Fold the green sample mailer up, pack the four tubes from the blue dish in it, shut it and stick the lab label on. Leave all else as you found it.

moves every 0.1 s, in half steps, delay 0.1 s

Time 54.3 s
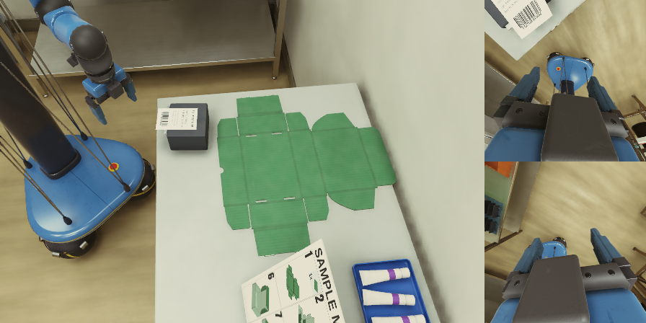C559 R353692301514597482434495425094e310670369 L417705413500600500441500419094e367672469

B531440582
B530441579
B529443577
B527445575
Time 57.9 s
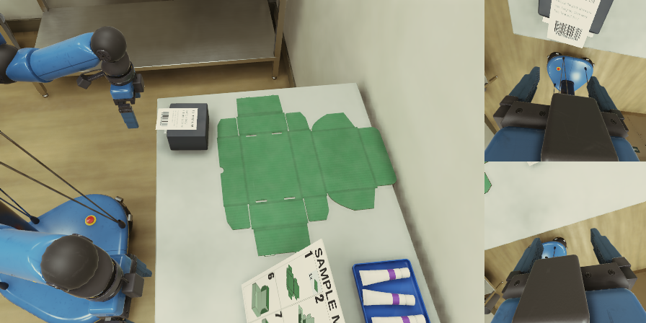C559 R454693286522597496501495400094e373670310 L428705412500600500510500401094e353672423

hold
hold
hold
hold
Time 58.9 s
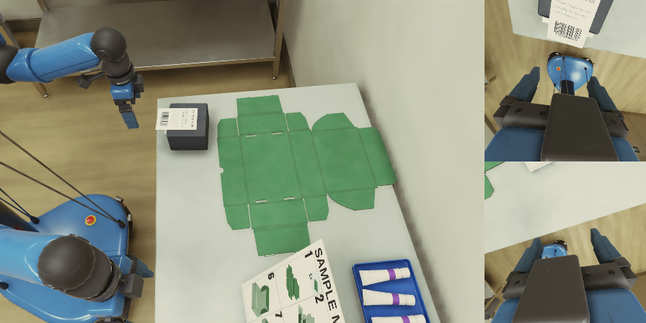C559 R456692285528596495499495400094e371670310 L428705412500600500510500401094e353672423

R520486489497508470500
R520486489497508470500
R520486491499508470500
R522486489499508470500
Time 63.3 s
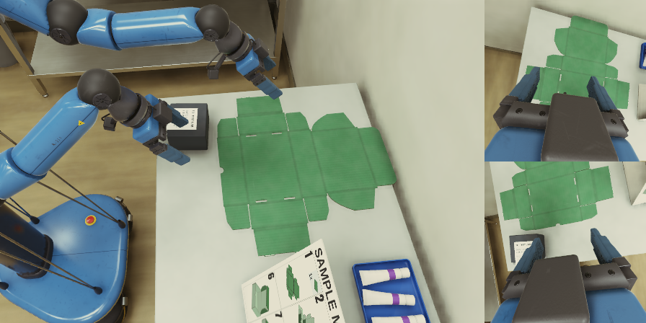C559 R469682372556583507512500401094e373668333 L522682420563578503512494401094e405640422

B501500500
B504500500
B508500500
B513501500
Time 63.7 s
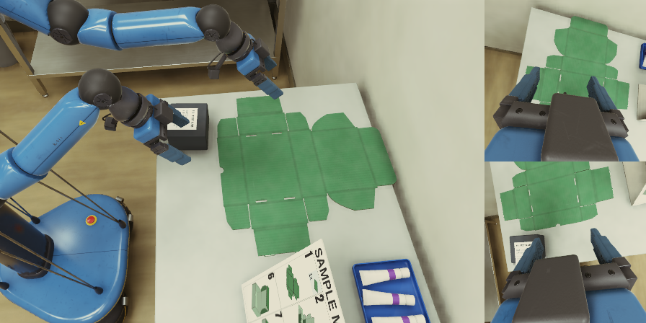C559 R470682372556583507512500401094e375668333 L523682420563578503512494401094e407640422

B517501500
B520501500
B523501500
B526501500
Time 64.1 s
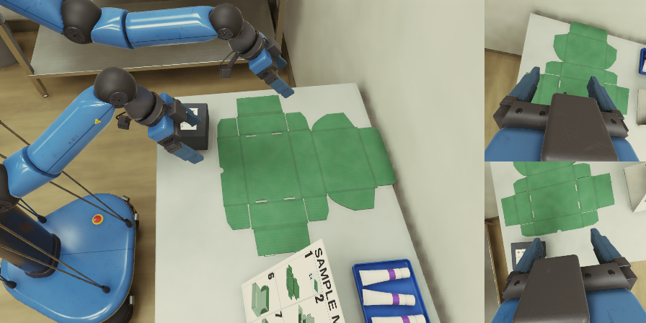C559 R478682373556583507512500401094e381668334 L531682421563578503512494401094e413640423

B529501500
B530502500
B531502500
B531502500
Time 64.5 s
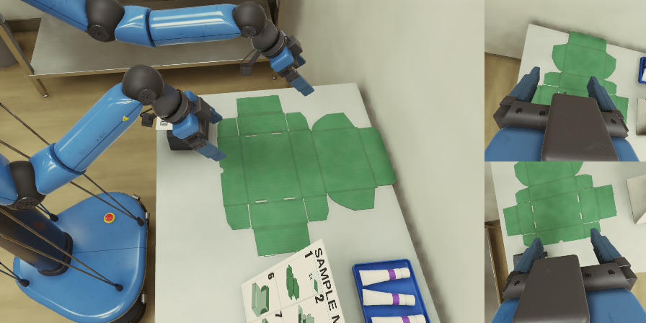C559 R490682375556583507512500401094e393668336 L543682423563578503512494401094e425640425

B531501500
B530501500
B529501500
B527502500
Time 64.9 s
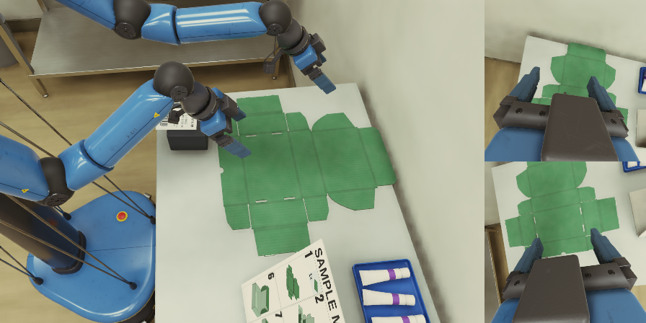C559 R506682377556583507512500401094e410668339 L559683426563578503512494401094e442640428

B525501500
B522501500
B518501500
B514501500
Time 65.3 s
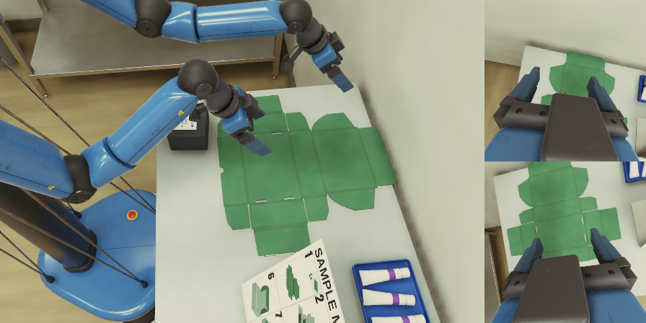C559 R516682379556583507512500401094e419668340 L569683427563578503512494401094e452640429

B510500500
B505500500
hold
hold
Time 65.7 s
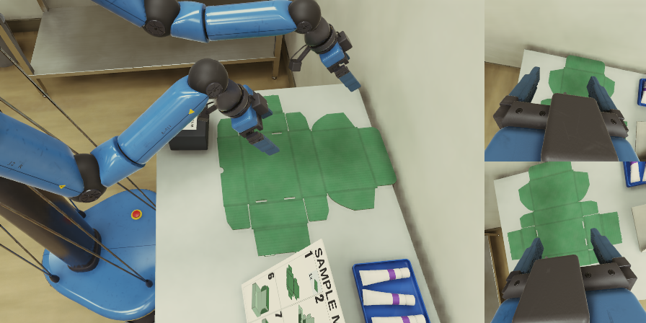C559 R518682379556583507512500401094e422668341 L571683427563578503512494401094e454640429

hold
hold
hold
hold
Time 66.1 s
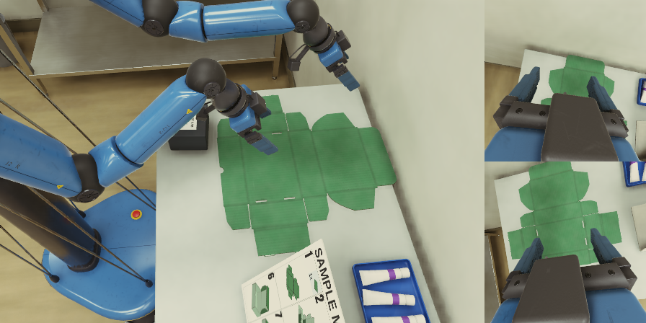C559 R518682379556583507512500401094e422668341 L571682427563578503512494401094e454640429

R500504500 L500504500
R498514500e500516500 L498514500e500516500
R498528500e500530500 L498526500e500532500
R500538500e500540500 L500538500e500540500
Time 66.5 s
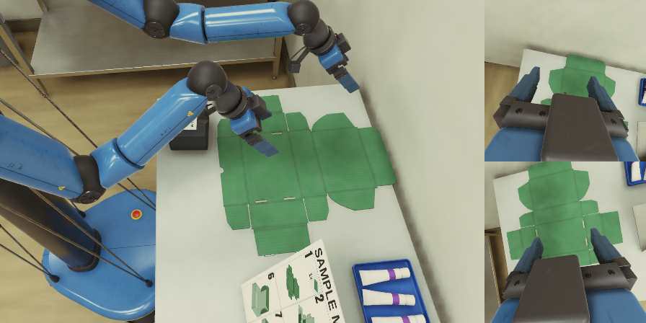C559 R518686379556583507512500401094e422672341 L571686427563578503512494401094e454643429

R502546500e498542498 L502546500e500540500
R500550500e496542498 L500550500e500542500
R500546500e498540498 L500544500e500540500
R498540500e500540500 L498540500e500540500
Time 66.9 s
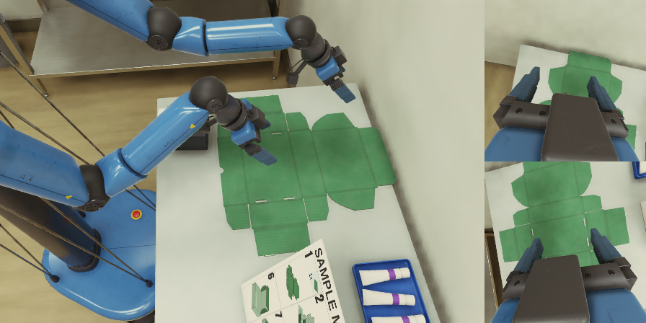C559 R518695379556583507512500401094e422679340 L571695427563578503512494401094e454650429

R498538500e500540500 L498538500e500540500
R498540500e500540500 L498540500e500540500
R500538500e500540500 L500538500e500540500
R500536500e502540500 L500538500e500540500
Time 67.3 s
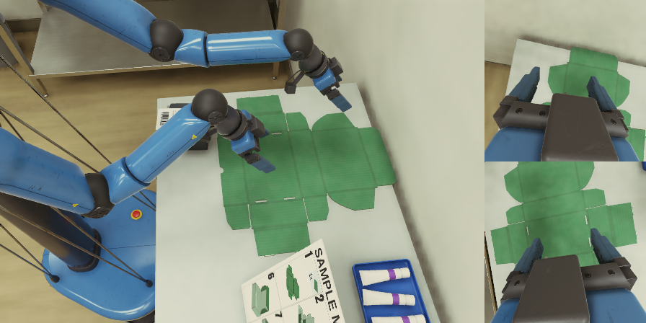C559 R518704379556583507512500401094e421688340 L571704427563578503512494401094e454659429

R500540500e500540500 L500540500e500540500
R500540500e500540500 L500540500e500540500
R498538498e500540500 L500538500e500540500
R498538498e500540500 L500538498e500540500
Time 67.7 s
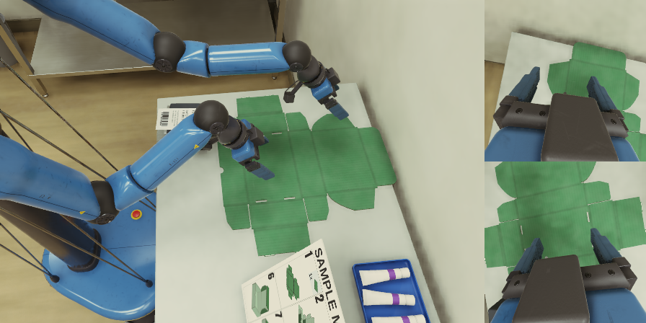C559 R518713379556583507512500401094e422696340 L571713427563578503512494401094e454668429

R500540500e500540500 L498538498e500540500
R500536500e502538502 L500534500e500540500
R500526500e504538504 L500526500e500540500
R500512500 L500514500
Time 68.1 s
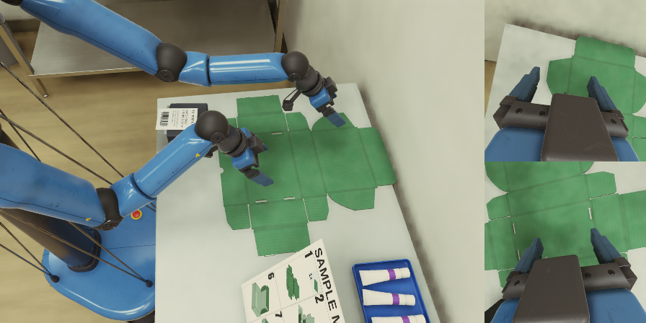C559 R518721379556583507512500401094e422705340 L571721427563578503512494401094e454677429

hold
hold
R498502500
hold
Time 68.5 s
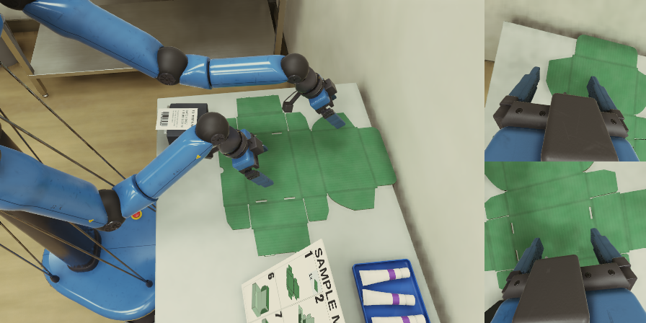C559 R518722379556583507512500401094e422708341 L571722427563578503512494401094e454679429

hold
E506496
E522486
E535476
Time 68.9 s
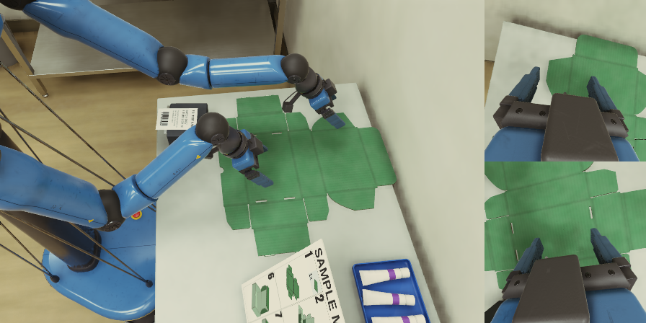C559 R518722379556583507512500401094e422708341 L571723427563578503512494401094e454679429

E535476
hold
hold
hold
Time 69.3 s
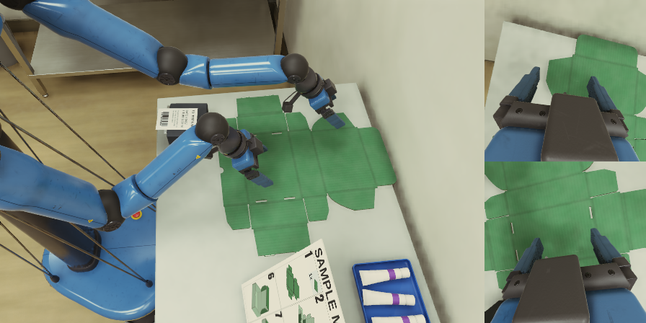C559 R518722379556583507512500401094e422708341 L571722427563578503512494401094e454679429

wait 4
R500502500
R502506500
R502510500
R502510498
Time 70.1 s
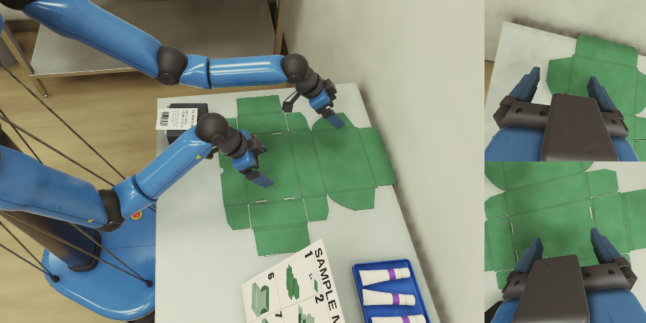C559 R518723379556583507512500401094e422708341 L571722427563578503512494401094e454679429

R502510498
R502510500
R502510500
R502510500
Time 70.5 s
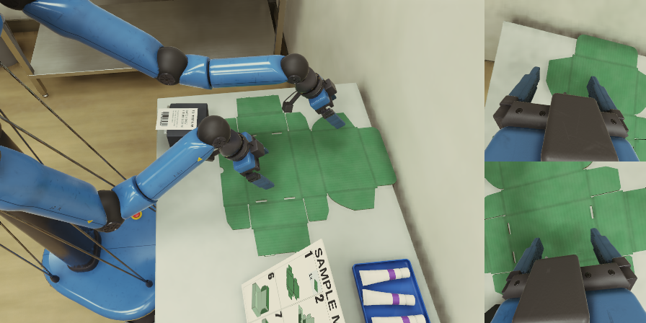C559 R519725379556583507512500401094e422708340 L571722427563578503512494401094e454679429

R502510498
R502510498
R504510500
R504510500
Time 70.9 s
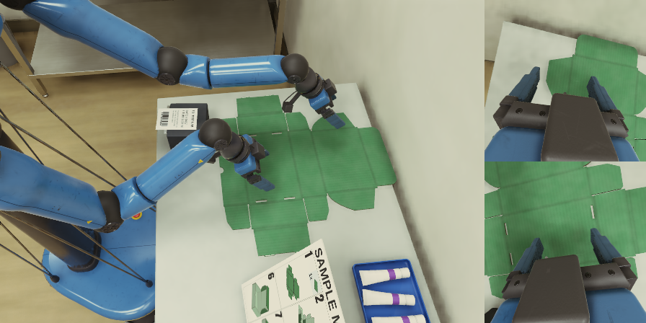C559 R519728379556583507512500401094e421708340 L571723427563578503512494401094e454679429

R502510500
R502510500
R502510500
R502510500
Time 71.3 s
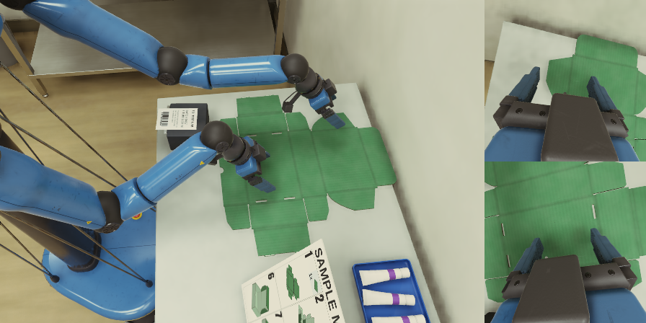C559 R520730379556583507512500401094e421708340 L571723427563578503512494401094e454679429

R500510500
R500508500
R500508500
R500508500
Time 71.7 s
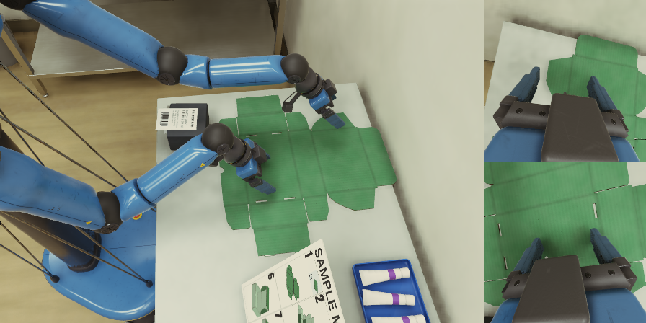C559 R520732379556583507512500401094e421709339 L571723427563578503512494401094e454679429

R500508500
R500508500
R500508500
R498508498
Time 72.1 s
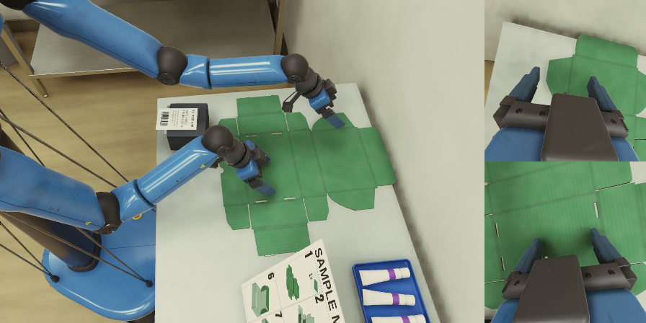C559 R521734379556583507512500401094e420709339 L571723427563578503512494401094e454679429

R498508498
R498512500
R500500500500500500500
R500500500500500502500
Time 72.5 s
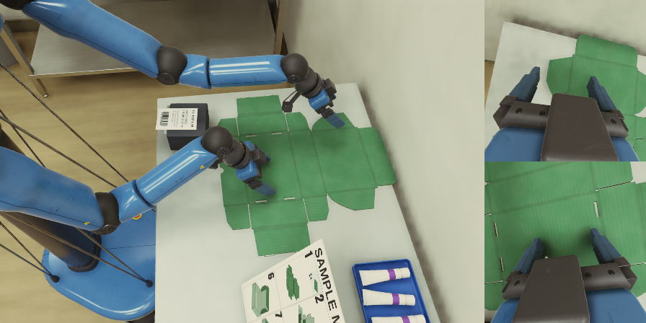C559 R520735379557582507512500401094e420709339 L571722427563578503512494401094e454679429

hold
hold
hold
hold
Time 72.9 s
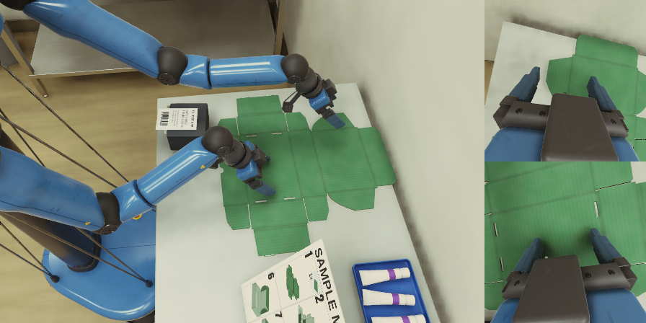C559 R521735379556583506512500401094e420709339 L571723427563578503512494401094e454679429

hold
R498506500
R498510500
R498514500
R498516500
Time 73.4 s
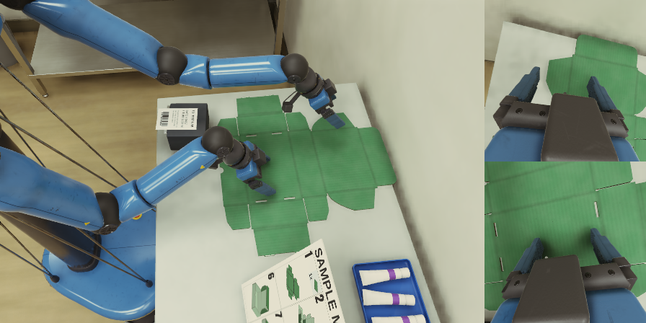C559 R521735379557582507512500401094e420709339 L571722427563578503512494401094e454679429

R498518500
hold
R498520500
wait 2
L504504500
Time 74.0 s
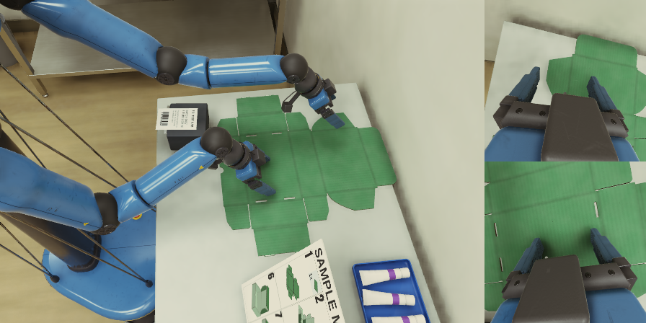C559 R520735379557582507512500401094e420709339 L570722427563578503512494401094e454679429

L506508501
L508510501
L508512501
L508512501
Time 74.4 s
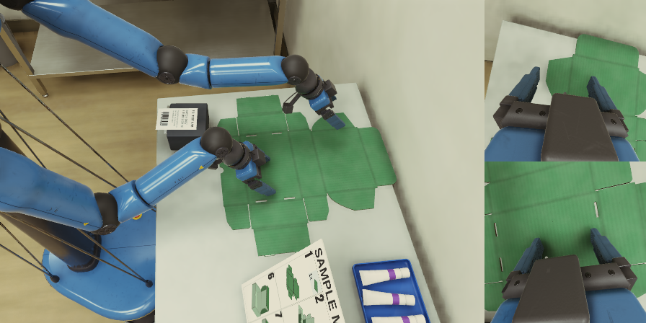C559 R520735379557582507512500401094e420709339 L572724427563578503512494401094e455678429

L506512499
L508512499
L508512501
L508510501
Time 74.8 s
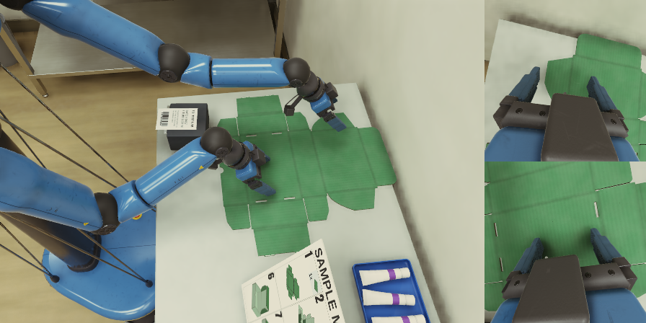C559 R520735379557582507512500401094e420709339 L573726427563578503512494401094e457676429

L508510501
L508512499
L506514499
L508512499
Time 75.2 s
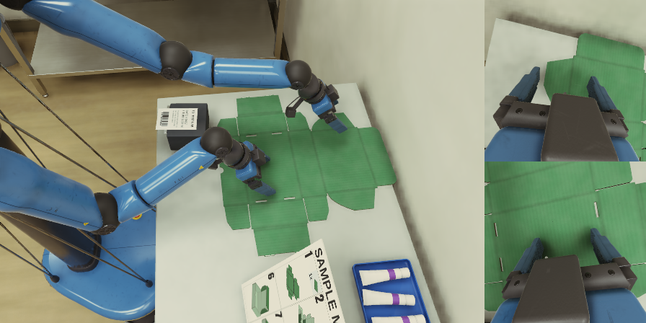C559 R520735379557582507512500401094e420709339 L574728427563578503512494401094e458674429

L508510501
L508510501
L506512501
L506510499
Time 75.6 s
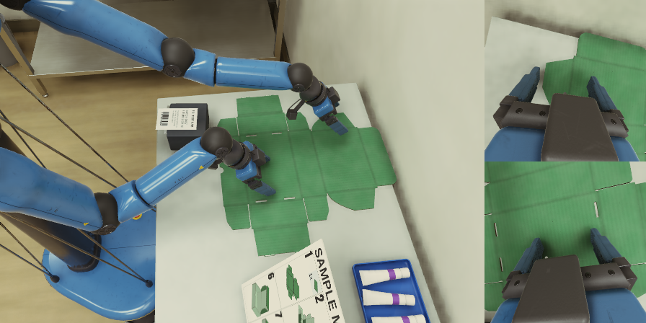C559 R520735379557582507512500401094e420709339 L575730427563578503512494401094e460672429

L504510498
L504508500
L504506502
L502506502
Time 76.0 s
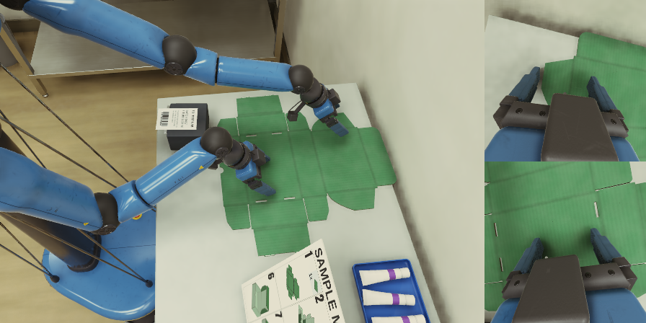C559 R520735379557582507512500401094e420709339 L575732427563578503512494401094e461670429

hold
L502504500
L502506500
L502506500
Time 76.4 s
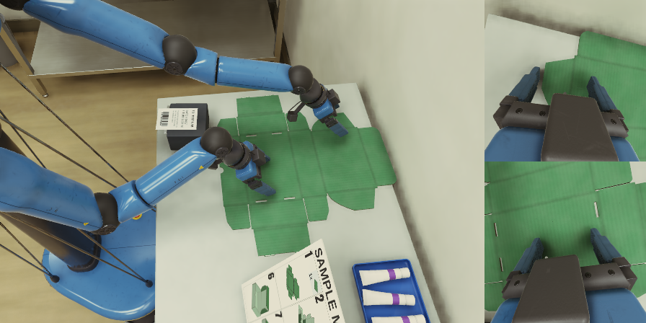C559 R520735379557582507512500401094e420709339 L575733427563578503512494401094e461670429

L504506500
L502506500
L502506500
hold
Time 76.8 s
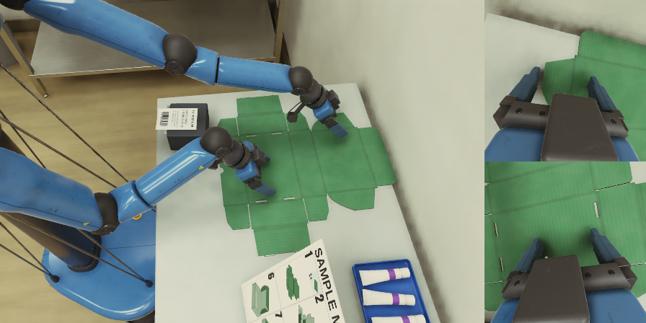C559 R520735379557582507512500401094e420709339 L575733427563578503512494401094e461669429

L502504500
L502506500
L502506500
L502506500
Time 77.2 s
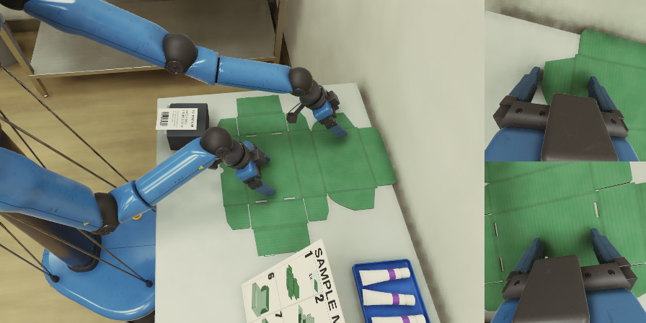C559 R520735379557582507512500401094e420709339 L575734427563578503512494401094e462669429

hold
L502508500
L502510500
L502502500
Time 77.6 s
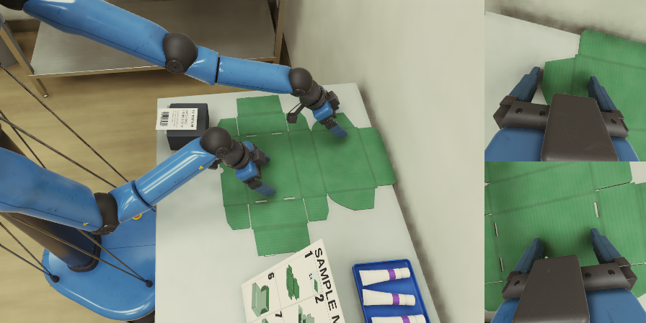C559 R520735379558581507512500401094e420709339 L575734427563577503512495401094e462668429

hold
hold
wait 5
L502502498
L502502496
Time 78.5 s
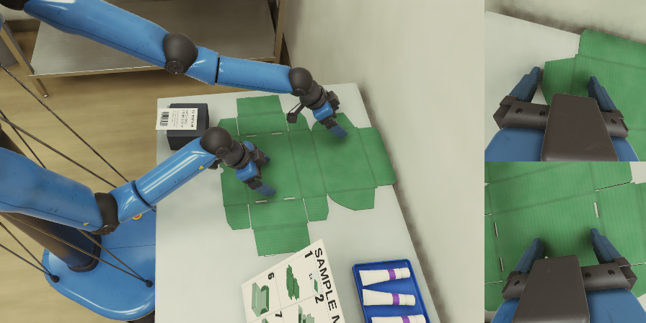C559 R520735379557582507512500401094e420709339 L575734427563578503512494401094e462669429

hold
L504502498
L504502498
hold
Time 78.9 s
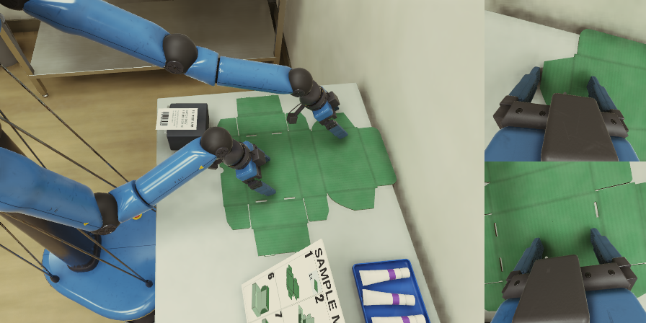C559 R520735379557582507512500401094e420709339 L575734426563578503512494401094e462668429

L502504498
hold
L502502498
hold
L502502498
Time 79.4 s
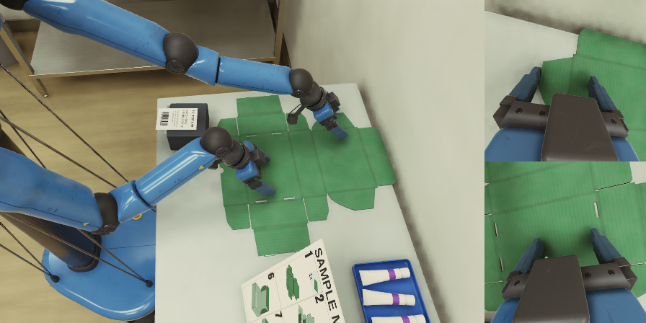C559 R520735379557582507512500401094e420709339 L576734426563578503512494401094e462668428

hold
L502502496
hold
L502502500
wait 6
L502502498
L502500496498500500500
L502496496494500499500
L502494498490500499500
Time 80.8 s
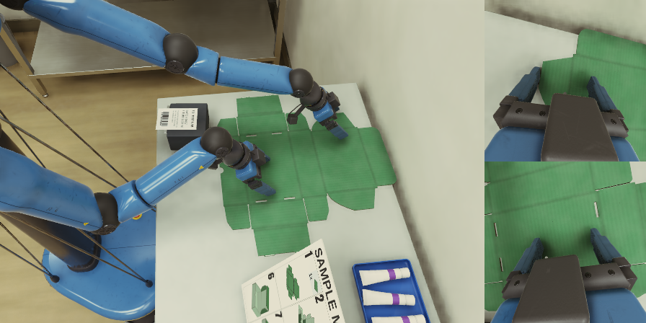C559 R520735379557582507512500401094e420709339 L576733426563578502512493401094e461669429

L504494498490500499500
L504494498488500499500
L504490498488500499500
L502492498486500499500
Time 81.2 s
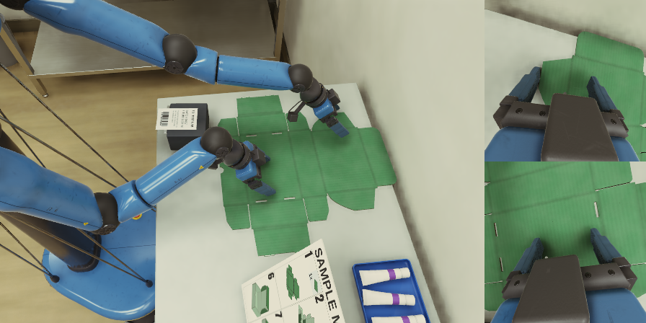C559 R521735379557582507512500401094e420709339 L576732426564577496512485402094e460670431

R498520500 L502492500484500498500
L500492500484500498500
L500490500484500498500
L500492500484500498500
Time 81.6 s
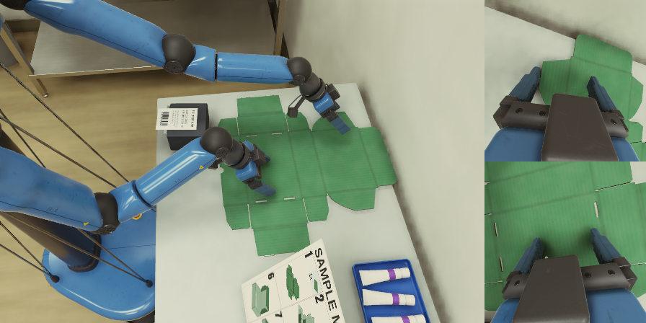C559 R521735379557582506512500401094e420709339 L576729426565575488512474404094e459673433

L502492500482500498500
L502492500482500498500
L502490500480500498500
L502490500480500498500
